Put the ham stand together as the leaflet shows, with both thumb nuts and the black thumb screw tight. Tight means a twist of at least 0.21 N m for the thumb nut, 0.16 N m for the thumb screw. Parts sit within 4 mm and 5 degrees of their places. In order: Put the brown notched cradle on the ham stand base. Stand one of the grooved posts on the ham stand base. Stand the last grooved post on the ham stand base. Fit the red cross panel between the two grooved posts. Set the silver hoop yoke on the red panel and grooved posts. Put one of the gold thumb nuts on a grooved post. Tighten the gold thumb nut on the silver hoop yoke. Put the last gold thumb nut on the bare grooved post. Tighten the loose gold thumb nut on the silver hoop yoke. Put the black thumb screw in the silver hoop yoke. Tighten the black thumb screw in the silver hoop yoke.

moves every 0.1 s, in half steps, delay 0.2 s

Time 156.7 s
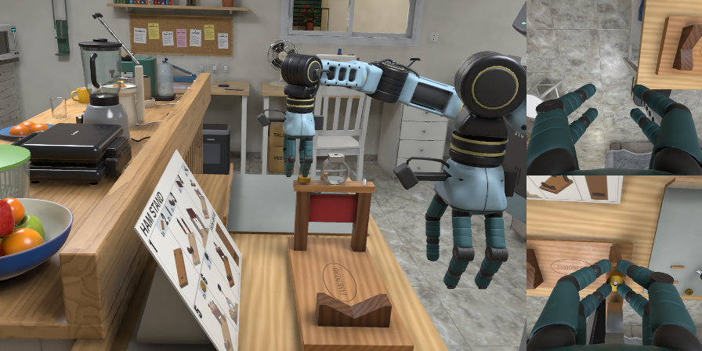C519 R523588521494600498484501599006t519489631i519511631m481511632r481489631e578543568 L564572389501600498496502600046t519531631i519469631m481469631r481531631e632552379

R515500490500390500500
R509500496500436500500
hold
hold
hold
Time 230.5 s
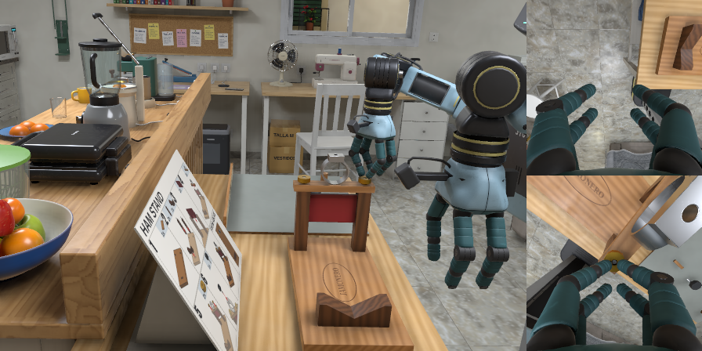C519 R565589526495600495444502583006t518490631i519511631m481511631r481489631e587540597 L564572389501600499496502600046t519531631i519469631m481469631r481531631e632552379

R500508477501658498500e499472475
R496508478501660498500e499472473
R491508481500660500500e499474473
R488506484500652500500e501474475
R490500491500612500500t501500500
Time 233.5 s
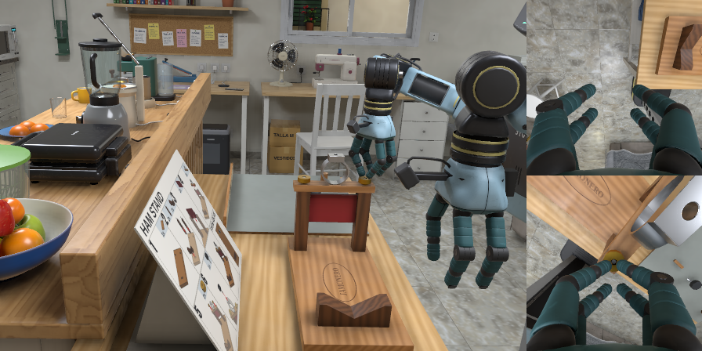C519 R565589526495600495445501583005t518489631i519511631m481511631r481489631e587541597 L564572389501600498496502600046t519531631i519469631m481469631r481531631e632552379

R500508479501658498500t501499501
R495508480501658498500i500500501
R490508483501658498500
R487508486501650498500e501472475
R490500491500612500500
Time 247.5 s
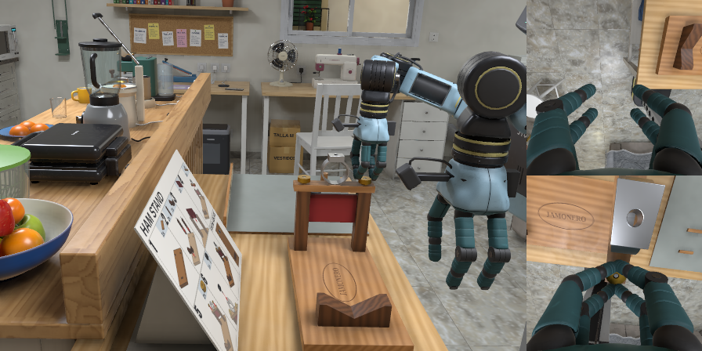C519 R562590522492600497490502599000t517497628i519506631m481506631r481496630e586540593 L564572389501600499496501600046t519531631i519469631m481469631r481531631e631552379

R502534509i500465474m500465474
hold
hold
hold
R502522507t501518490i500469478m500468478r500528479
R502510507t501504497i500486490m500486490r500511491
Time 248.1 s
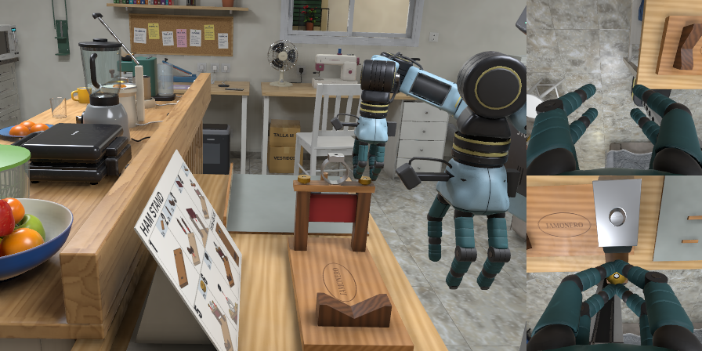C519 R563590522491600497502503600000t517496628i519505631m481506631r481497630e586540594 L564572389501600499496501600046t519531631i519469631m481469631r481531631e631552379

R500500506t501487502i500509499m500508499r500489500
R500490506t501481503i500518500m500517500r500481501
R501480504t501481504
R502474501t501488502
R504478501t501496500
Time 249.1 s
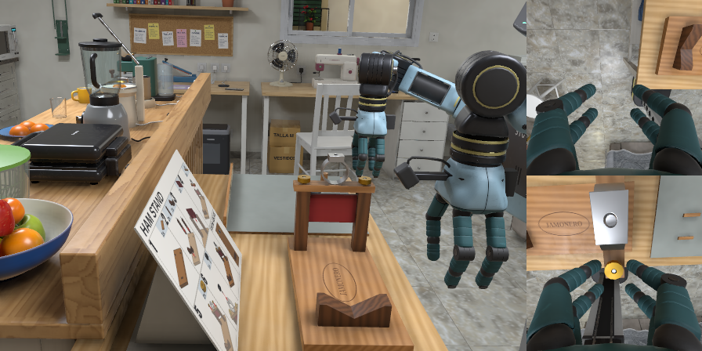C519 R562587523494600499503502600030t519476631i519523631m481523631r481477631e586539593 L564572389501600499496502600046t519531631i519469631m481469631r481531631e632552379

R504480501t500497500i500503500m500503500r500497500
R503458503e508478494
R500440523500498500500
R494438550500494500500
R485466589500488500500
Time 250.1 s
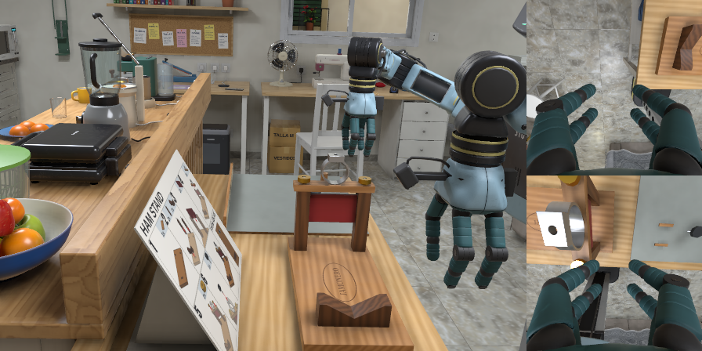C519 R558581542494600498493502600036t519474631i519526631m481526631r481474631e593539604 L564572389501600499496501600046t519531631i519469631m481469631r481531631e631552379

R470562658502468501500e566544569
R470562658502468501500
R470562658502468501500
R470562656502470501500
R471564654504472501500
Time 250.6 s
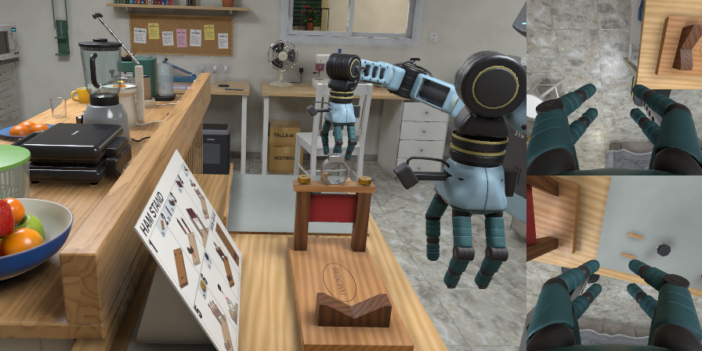C519 R551592573495600496472502596036t519474631i519526631m481526631r481474631e605549619 L564572389501600499496501600046t519531631i519469631m481469631r481531631e632552379

R473572646504474501500
R477584624504478501500
R483594595504482501500
R489590559
R496576530
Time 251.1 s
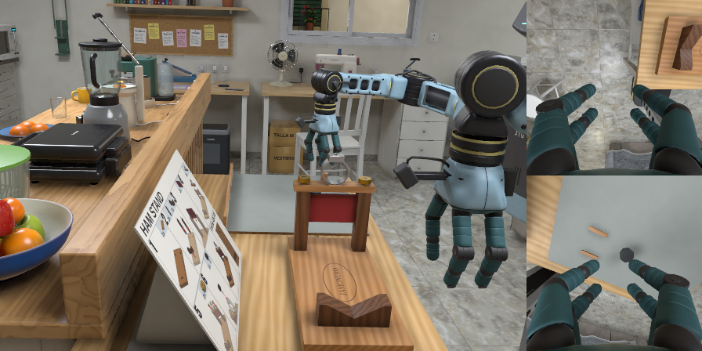C519 R545606601496600496456502590036t519474631i519526631m481526631r481474631e614556626 L564572389501600499496502600046t519531631i519469631m481469631r481531631e632552379

R499550512
hold
hold
hold
hold
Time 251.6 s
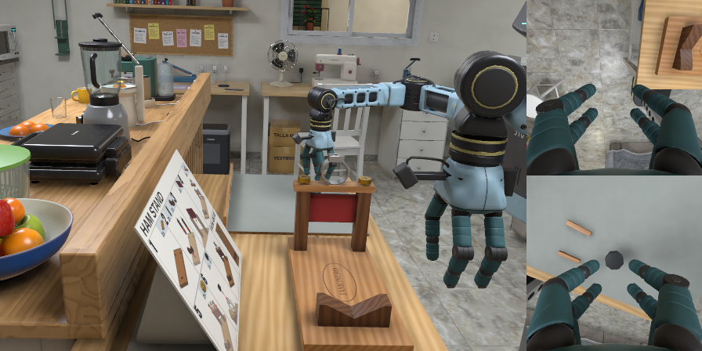C519 R543618606495600497453501588036t519474631i519526631m481526631r481474631e615559627 L564572389501600498496502600046t519531631i519469631m481469631r481531631e632552379

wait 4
R502500499
hold
hold
hold
R500524500498500501500
R498548499496498501500
R498564501496498501500e493508496 Le496500501
R498564501
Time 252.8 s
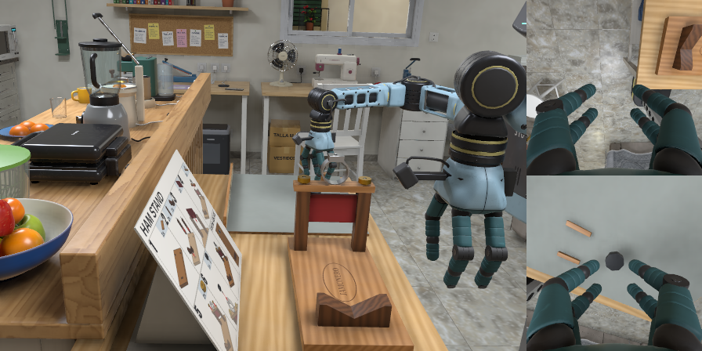C519 R543619606495600497453500588036t519474631i519526631m481526631r481474631e616559627 L564572389501600498496502600046t519531631i519469631m481469631r481531631e631552379

R499554502
R502542501
R502526501
hold
hold
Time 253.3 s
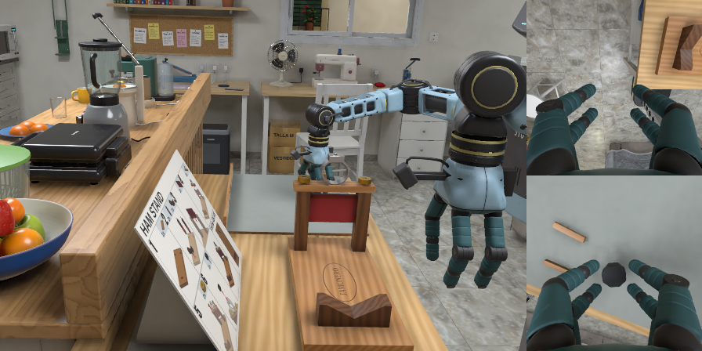C519 R542631606495600495452502588036t519474631i519526631m481526631r481474631e614561626 L564572389501600498496502600046t519531631i519469631m481469631r481531631e631552379

hold
hold
Rt500506500i500495500m500494500r500507500
Rt500512500i500489500m500488500r500513500
Rt500512500i500489500m500488500
Rt500506500i500491500m500495500r500506500
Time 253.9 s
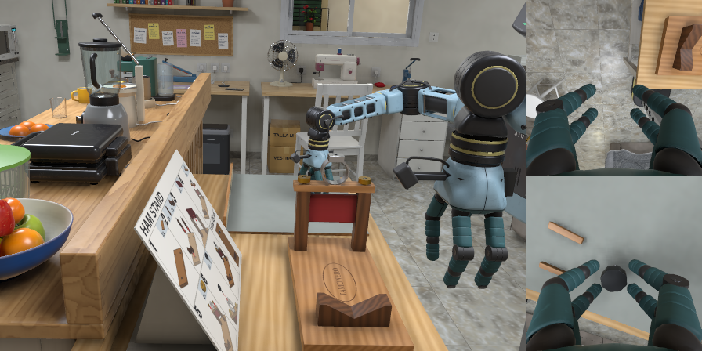C519 R542632606495600495452502588034t519475631i519526631m481525631r481475631e614562626 L564572389501600498496502600046t519531631i519469631m481469631r481531631e631552379

Rt500503500i500496500m500498500r500503500
Rt500504498i500496498m500494498r500507497
Rt500511496i500487495m500484494r500516494
Rt500511495i500486494m500483493r500517493
Rm500485494r500514494
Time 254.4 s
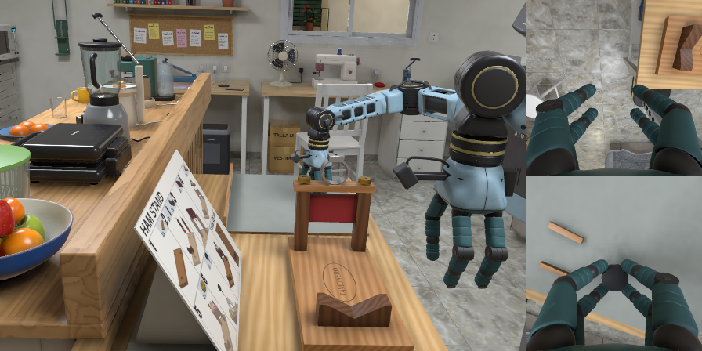C519 R542632606495600495452502588015t519485631i519517631m481517631r481485632e614562626 L564572389501600498496502600046t519531631i519469631m481469631r481531631e631552379

Rt500508497
hold
Ri500486494
hold
hold
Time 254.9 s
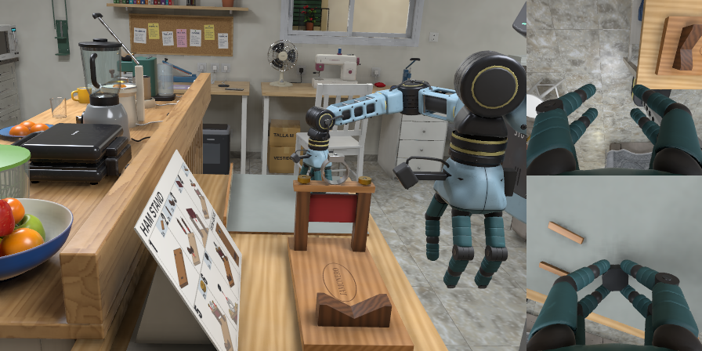C519 R542632606495600495452502588012t519487630i519516630m481515631r481487631e614562626 L564572389501600498496502600046t519531631i519469631m481469631r481531631e631552379

Rm500484494r500514494
hold
hold
Rt499509496i500485494m500485493r500515493
Rr500514494
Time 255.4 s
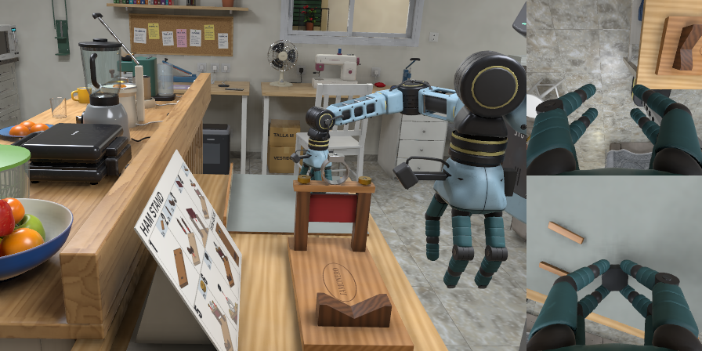C519 R542632606495600495452502588012t519487630i519515630m481514631r481487631e614562626 L564572389501600498496502600046t519531631i519469631m481469631r481531631e631552379

R502496501
R502492501t499510496i500484493r500515493
R502484501t499511496i500483493m500483493r500516493
R502472501i500482492m500483492r500517492
R502456501
R500442500
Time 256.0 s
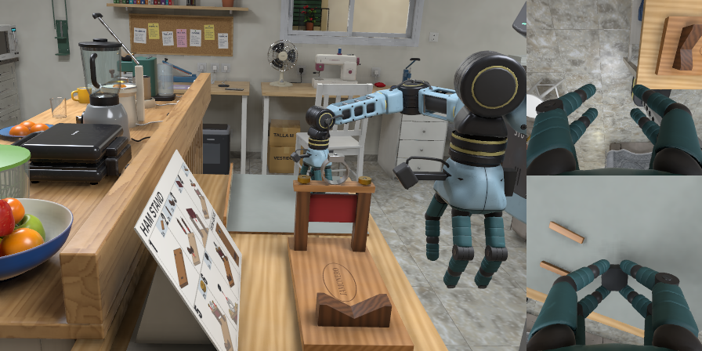C519 R542631606495600495452502588012t519487630i519515630m481513630r481488630e614561626 L564572389501600498496502600046t519531631i519469631m481469631r481531631e631552379

R500442500
R500458500i501483493r501516493
hold
hold
hold
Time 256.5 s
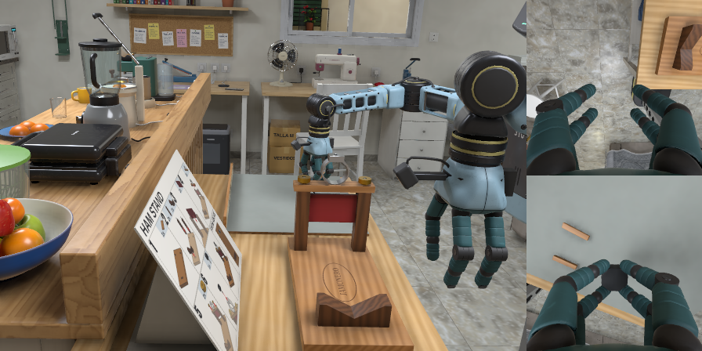C519 R542622606494600495452502588012t519487630i519515630m481513630r481488630e615560626 L564572389501600498496502600046t519531631i519469631m481469631r481531631e631552379

Ri501483493m501484493r501515493
hold
R503488488500496500500
R505468462500486500500
R505442431498472499500
R503420403498456499500
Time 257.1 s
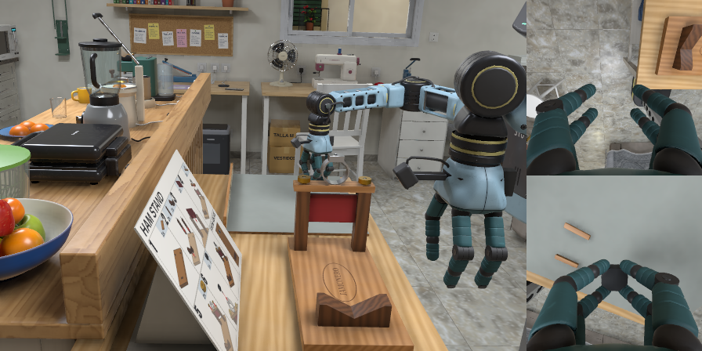C519 R542621606495600495452502587011t519487630i519515630m481513630r481488630e615559626 L564572389501600498496502600046t519531631i519469631m481469631r481531631e631552379

R501404386498442501500
R503396374498430501500e448460464
R507392367498422501500t499510496i501484493m501485493r501515493
R508390363498418499500
R508388363498414499500i501484493m501485493r501515494
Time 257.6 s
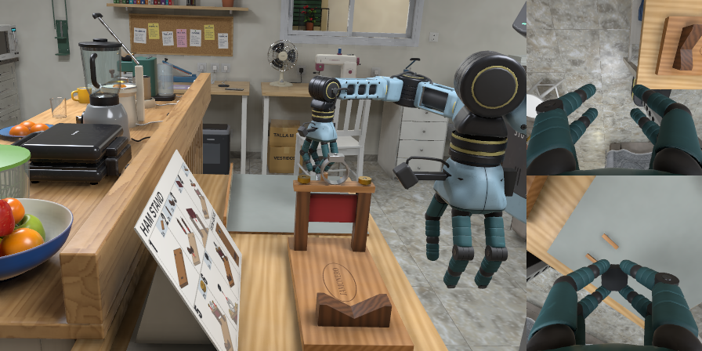C519 R541606588496600493428502570011t519487630i519515630m481513630r481488630e609555623 L564572389501600498496502600046t519531631i519469631m481469631r481531631e631552379

R508386363498412501500i501484493m501485493r501515494
R510388363498412501500i501483493m501485493r501515494
R508388363496414501500i501484493m501485493r501515493
R508390363496416501500i501484493m501485493r501514493
R506390362496420501500i501484493m501485493r501514493e450434392
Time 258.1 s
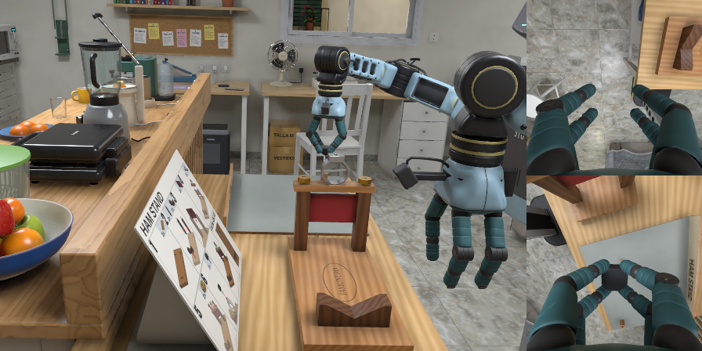C519 R541584560500600491402502519011t519487630i519515630m481513630r481488630e597546611 L564572389501600498496502600046t519531631i519469631m481469631r481531631e631553379

R506394362497426503500i501484493m501485493r501514494e462426383
R504400362497434503500i501484493m501485493r501514494e472428373
R505428379497448503500i501484493m501485493r501514494
R504474420498466501500i501484493m502485494r502514494
R503510461498482501500i502484493m502485494r502514494
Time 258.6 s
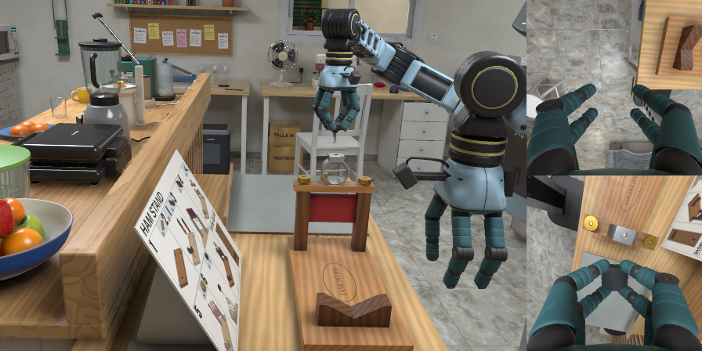C519 R540563532505599491406501466011t519487630i519515630m481513630r481488630e587533590 L563572389501600498496502600046t519531631i519469631m481469631r481531631e631552379

R501520490i502484493m502485494r502514494
Ri502484493m502485493r502514494
Ri502484493m502486493r502514494
Ri502484493m502486493r502514494
Rt498510496i502484493m502486494r502514494
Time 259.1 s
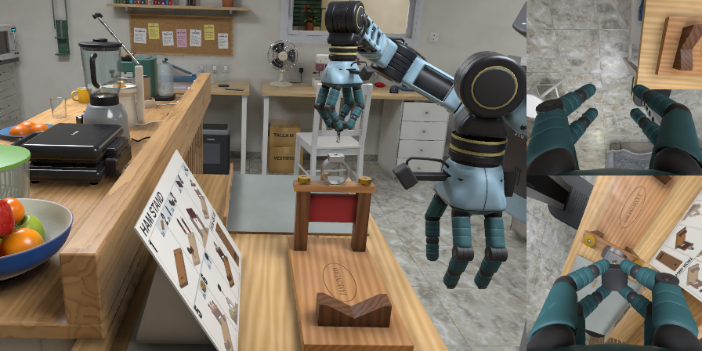C519 R540561521506599490412501452011t519487630i519515630m481513630r481488630e585531581 L563572389501600498496502600046t519531631i519469631m481469631r481531631e631552379

Ri502484493m502486494r502514494
Ri502484493m502486494r502514494
Ri502484493m502485494r502514494
R502500507i502484493m502485494r502514494
Ri502484493m502485493r502514494
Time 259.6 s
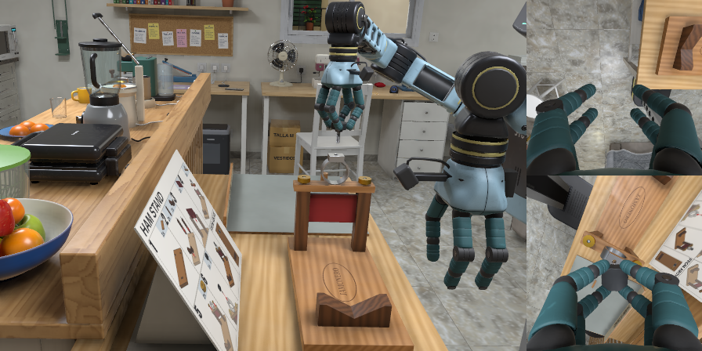C519 R540562521506599490412500452011t519487630i519515630m481513630r481488630e585531581 L564572389501600499496501600046t519531631i519469631m481469631r481531631e631552379

Ri502484493m502485493r502514494
Ri502484493m502486493r502514494
R503498503i502484493m502486493r502514494
Ri502484493m502486494r502513494
Ri502484493m502485494r502514494
R503500503i502483493m502485494r502514494
R501516502i502483493m502485494r502514494
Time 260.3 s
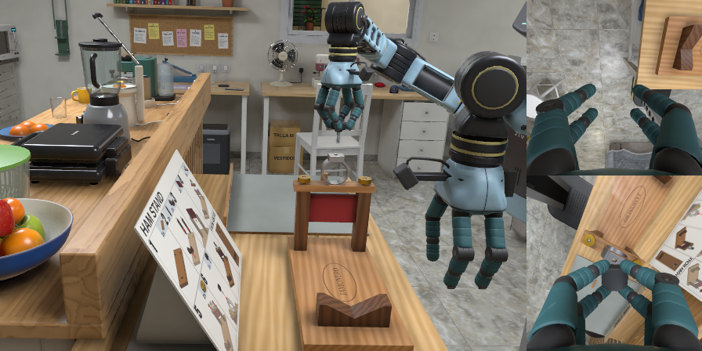C519 R540562521506599490412500452011t519487630i519515630m481513630r481488630e585531582 L564572389501600499496502600046t519531631i519469631m481469631r481531631e631552379

R500534500501500498500i502483493m502485493r502514494
R500538500i502484493m502485493r502514494
R500530500i502484493m502485493r502514494
R501520502i502484493m502486494r502513494
R503516503i502484493m502486494r502513494
R503514505i502484493m502486494r502513494
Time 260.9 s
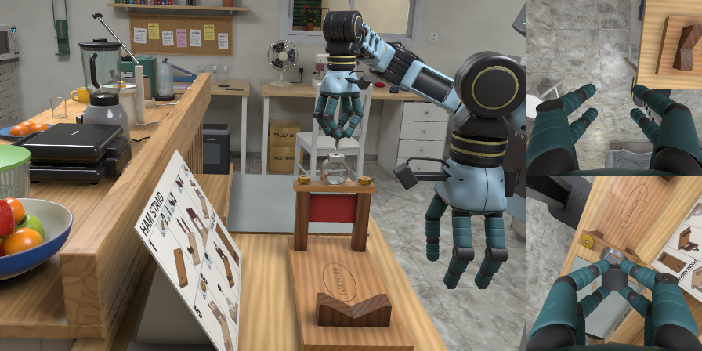C519 R540567521507599491412501452011t519487630i519515630m481513630r481488630e584534582 L563572389501600499496502600046t519531631i519469631m481469631r481531631e631552379

R501514504i502484493m502486494r502513494
R501510502i502484493m502486494r502513494
Ri502484493m502486494r502513494
Ri502484493m502486494r502513494
R503500503i502484493m502486494r502513494
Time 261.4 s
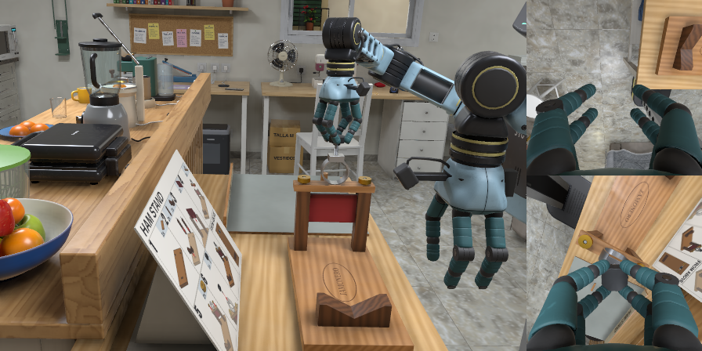C519 R540570521507599491412501452011t519487630i519515630m481513630r481488630e584535583 L564572389501600499496502600046t519531631i519469631m481469631r481531631e631552379

Ri502484493m502486494r502513495
Ri502484493m502486494r502513495
R501500502i502484493m502486494r502513495
R504508501i502484493m502486494r502513494
R504516501i502484493m502486494r502513494
R503522503i502484493m502486494r503513494
R503524503i502484493m502486494r503513494
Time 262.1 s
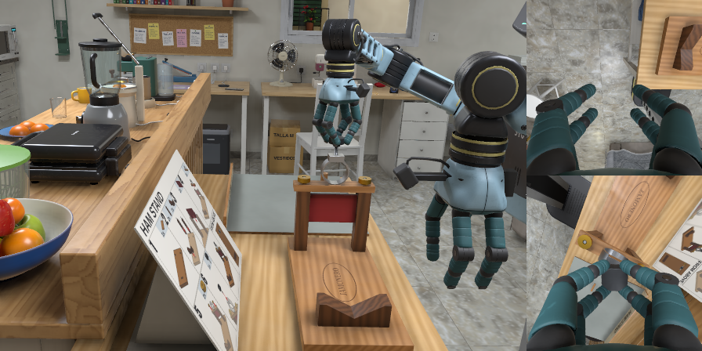C519 R540570521507599491412501452011t519487630i519515630m481513630r481488631e584535584 L564572389501600499496502600046t519531631i519469631m481469631r481531631e631552379

R503518503i502484493m503486494r503513494
R503510503498506499500i502484493m503486494r503513494
R501504502498542499500i503484493m503486494r503512495
R503504503498584499500i503484493m503486494r503512495e509488507
R503504503500620500500i503484493m503486494r503513495e510482507
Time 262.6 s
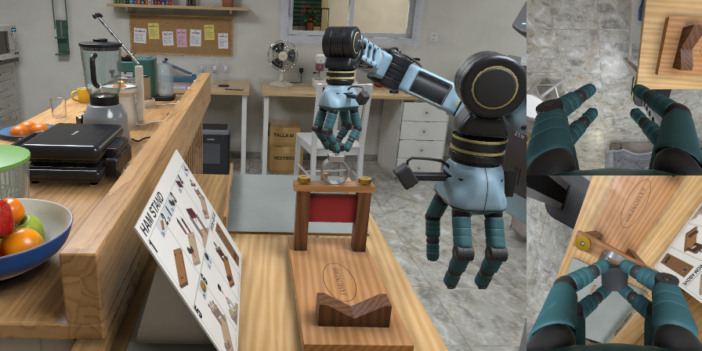C519 R540574521506599490412501453011t519487630i519515630m481513630r481489630e584537585 L564572389501600499496502600046t519531631i519469631m481469631r481531631e631552379

R503504503500638500500i503484493m503486494r503513495e512478508
R503504503498646499500i503483493m503486494r503513495e511478505
R503504503498648499500i503483493m503486494r503513495e512478503
R503504503498650499500i503484493m503486494r503513495e511478499
R501504502498650499500i503484493m503486494r503513495e510476494
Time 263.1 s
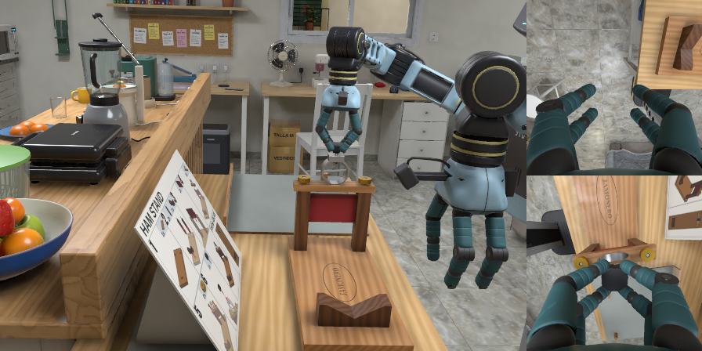C519 R541574523498599489403501523011t519487630i519515630m481513630r481489630e586533586 L564572389501600499496501600046t519531631i519469631m481469631r481531631e631552379

R501504502500650500500i503484493m503486494r503513495
R501504502499650502500i503484493m503486494r503513495
R501504502499650502500i503484493m503486494r503513495
R502504501499650502500i503483493m503486494r503513495
R501504502500650500500i503483493m503486494r503513495e509474476
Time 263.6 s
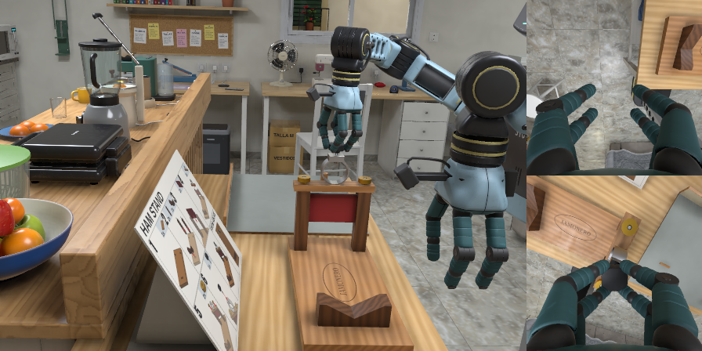C519 R544574523490599495467501594011t519487630i519515630m481512630r481489630e588529585 L564572389501600499496502600046t519531631i519469631m481469631r481531631e631552379

R501504502500650500500i503483493m503486494r503513495e510472474
R501504502500650500500i503483493m503486494r503513495
R501504502500650500500i503483492m503486494r503513494
R501504502502650501500i503483492m503486494r503513494
R501504502502648501500i503483492m503486494r503513494
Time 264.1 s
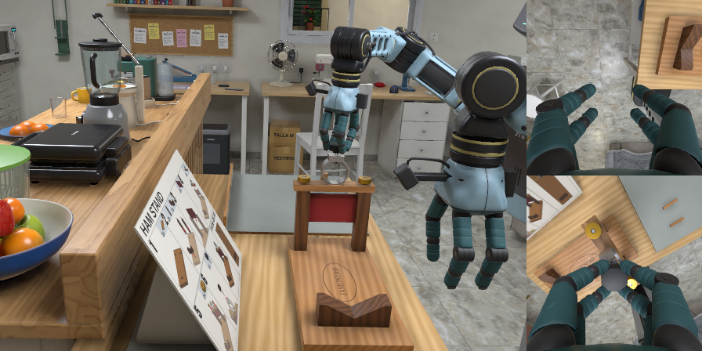C519 R546574521490599506562501578011t519487630i519514630m481512630r481489630e590524581 L564572389501600499496502600046t519531631i519469631m481469631r481531631e631552379

R501504502502648501500i503483492m503486494r503514494e510478474
R501504502502650501500t498511495i503482492m503485493r503514494
R501504504500650500500t498512495i503482491m503485493r503515494
R501504504500650500500i503482491m503485493r503515493
R501504504500650500500i503481491m503484493r503516493
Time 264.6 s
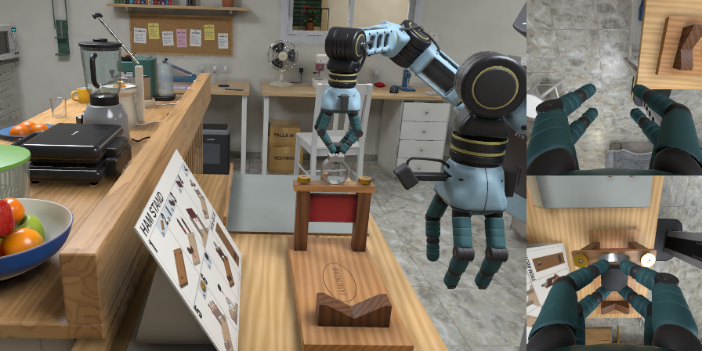C519 R545574518500599511599501489011t519486630i519514630m481512630r481488630e591520577 L564572389501600498496502600046t519531631i519469631m481469631r481531631e631552379

R503504505501650498500t499513495i503481491m503484493r503516493e514480481
R503504505501650498500i503481491m503484493r503516493
R503502505501644498500i503481491m503484493r503516493
R503502505501608498500i503481491m503484493r503516493
R503502503500566500500i503481491m503484493r503516493
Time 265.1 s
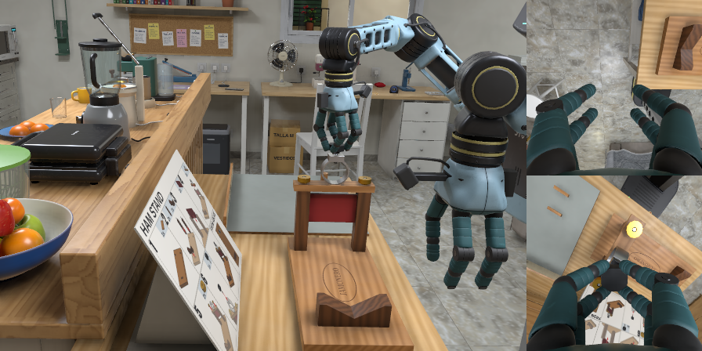C519 R542574518510599506544501410011t519487630i519514630m481512630r481488630e594516574 L564572389501600499496502600046t519531631i519469631m481469631r481531631e631552379

Ri503481491m503484493r503516493
Ri503481491m503485493r503516493
R503502503t498512495i503481491m503485493r503515493
Ri503481491m503485493r503515493
Rt499510496i503485493m503488495r503512495
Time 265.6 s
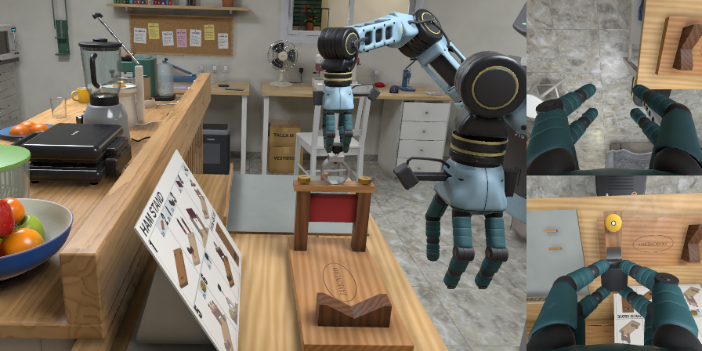C519 R541574518511599501497501400011t519487630i519514630m481512630r481489630e596513573 L564572389501600499496502600046t519531631i519469631m481469631r481531631e631552379

Rt500504499i501494498m501495499r501505499
Rt500499500i500501500m500501500r500499500
Rt500497500i500503500m500503500r500497500
Rt500495500i500504500m500505500r500495500
Rt499488500i500511500m500512500r500486500
Rt499487500i500513501m500514501r500484501
Rt499492501i500510501
Rt500498501i500502501m500504501r500496501
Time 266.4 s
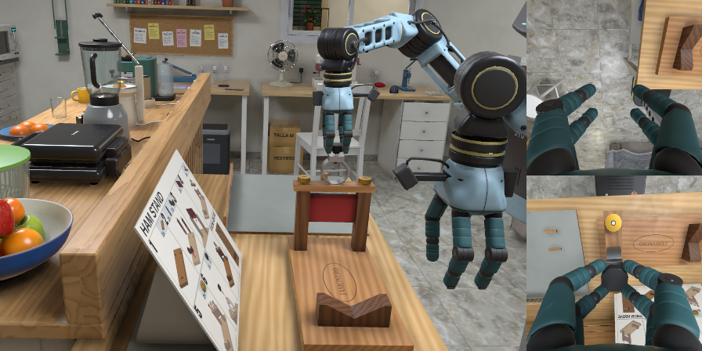C519 R541575519512599501497501400023t519481631i519520630m481518630r481483630e596513573 L563572389501600499496502600046t519531631i519469631m481469631r481531631e631552379

Rt500501500
hold
Rm500499500r500501500
hold
R502488501
R502476501
R504470501500500506500
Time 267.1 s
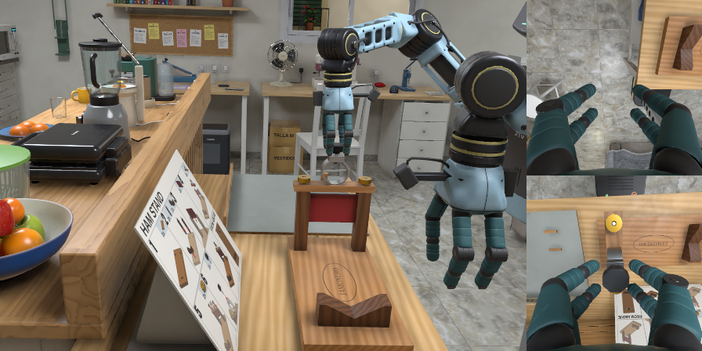C519 R541575519512599501497501400036t519474631i519526631m481527631r481473631e596513573 L564572389501600499496502600046t519531631i519469631m481469631r481531631e631552379

R506470502501500511500
R506478502501500511500
hold
hold
hold
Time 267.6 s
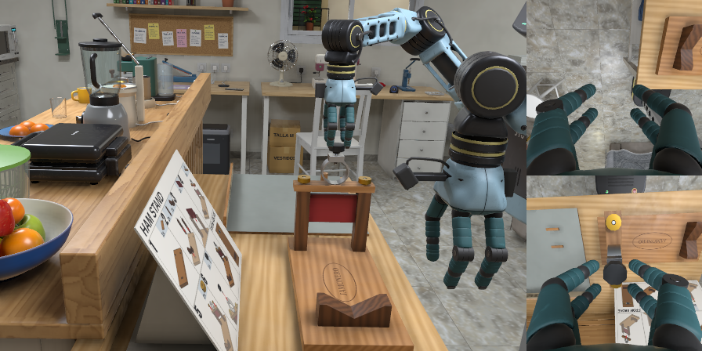C519 R541570518508600501497501400036t519474631i519526631m481526631r481473631e598511574 L564572389501600499496502600046t519531631i519469631m481469631r481531631e631552379

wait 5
R504498501
hold
hold
R504498501499452502500t500504500i500495500m500495500r500506500
R504498501499404502500
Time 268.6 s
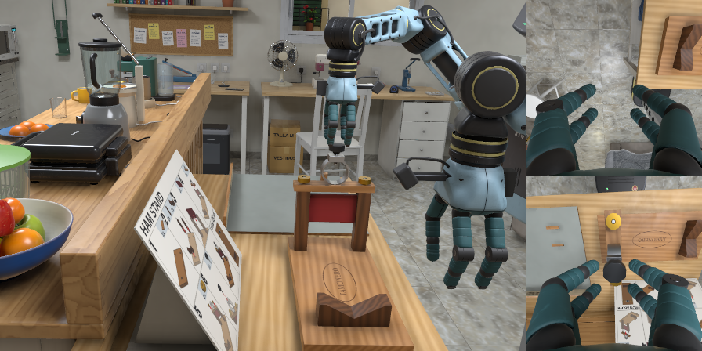C519 R541569518506600501497501400036t519474631i519526631m481526631r481473631e599511574 L564572389501600499496502600046t519531631i519469631m481469631r481531631e631552379

R504498501500368500500t500504500i500495500m500495500
R503498503500352500500t500504500i500495500m500495500r500506500e479526517
R503500503500348500500t500504500i500495500m500495500r500506500e479526515
R503500503500346500500t500504500i500495500m500495500r500506500e479526515
R503500503500346500500t500504500i500495500m500495500r500506500e478528512
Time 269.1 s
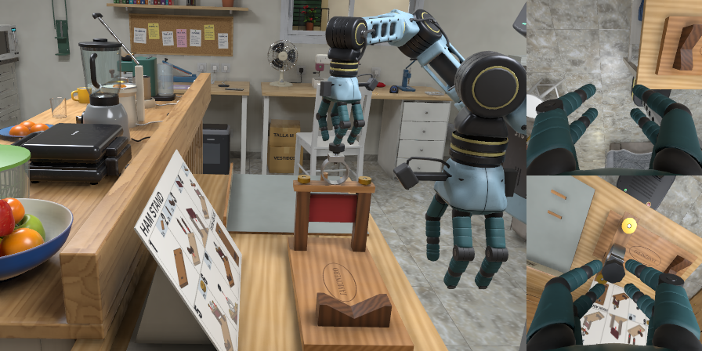C519 R543569517504600504553501415026t519478631i519521631m481521631r481480631e596514576 L564572389501600499496502600046t519531631i519469631m481469631r481531631e631552379

R501500502500344500500t500504500i500495500m500495500r500506500e478528512
R501500502500344500500t500504500i500495500m500495500r500506500e480528511
R501500502499344502500t500504500i500495500m500495500r500506500e481528509
R501502502499346502500t500504500i500495500m500495500r500506500e481528507
R503500503500346500500t500504500i500495500m500495500r500506500
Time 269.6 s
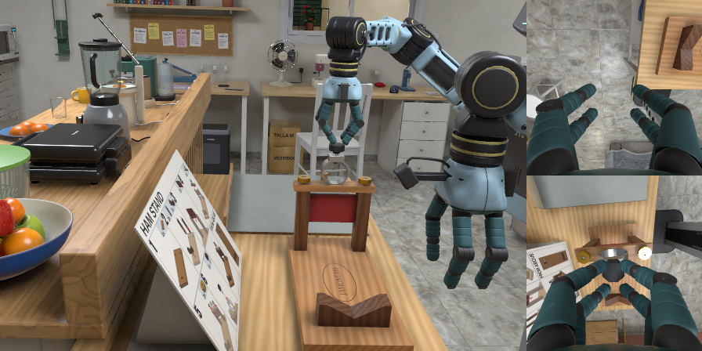C519 R545569518499600506600501504013t519484631i519514631m481514631r481488631e592519579 L564572389501600499496502600046t519531631i519469631m481469631r481531631e631552379

R503500503500346500500t500504500i500495500m500495500
R503500503500344500500t500504500i500495500m500495500
R501500502500344500500t500504501i500496500m500495500
R501498502500344500500t500504500e487522502
R501498502500344500500t500501500m500497499r500503499e489520501
